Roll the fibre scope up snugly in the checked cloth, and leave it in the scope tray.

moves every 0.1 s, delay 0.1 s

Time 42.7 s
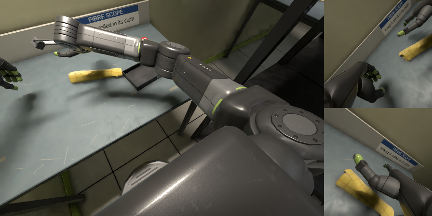C560 R426604364499600500471500596087t615546547i527643597m504653602r482645597l460623585e513567331 L371595327500600500527500404026t515474624i521433625m504433625r488433622l473431609e379560226

hold
hold
hold
R501499499
hold
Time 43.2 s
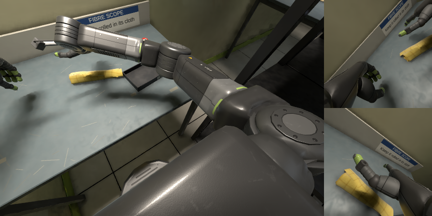C560 R427604364500600500471500596087t615546547i527643597m504653602r482645597l460623585e513568332 L371595327500600500527500404026t515474624i521433625m504433625r488433622l473431609e378560226

hold
hold
hold
R501506494504500501500
R499515489509501502500
R498524483513501503500
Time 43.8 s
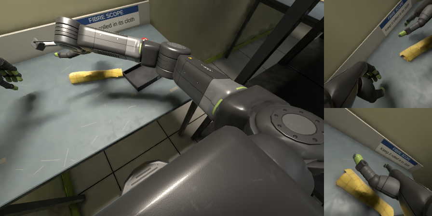C560 R427605363499600501471498596087t615546547i527643597m504653602r482645597l460623585e513569332 L371595327500600500527500404026t515474624i521433625m504433625r488433622l473431609e378560226

R497527480516501503500
R498530478517501503500
R498530478517501504500
R497530479517500504500
R497530479516500503500e493519486
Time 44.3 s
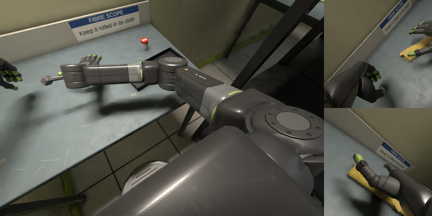C560 R425619355494596527474472593087t615546547i527643597m504653602r482645597l460623585e514579328 L371595327500600500527500404026t515474624i521433625m504433625r488433622l473431609e378560226

R498526482514501503500e491515486
R499520486511501503500
R500517492
R500516499502500500500
R498511512
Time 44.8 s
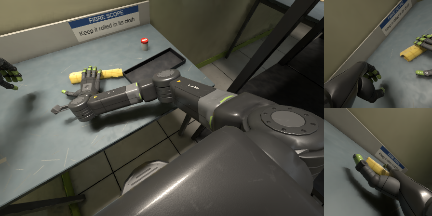C560 R423631348490588547477452585087t615546547i527643597m504653602r482645597l460623585e511587322 L371595327500600500527500404026t515474624i521433625m504433625r488433622l473431609e378560227

R496506523500500500500
R494504531
R494503533
R494503532e493492501
R494502531e491491500
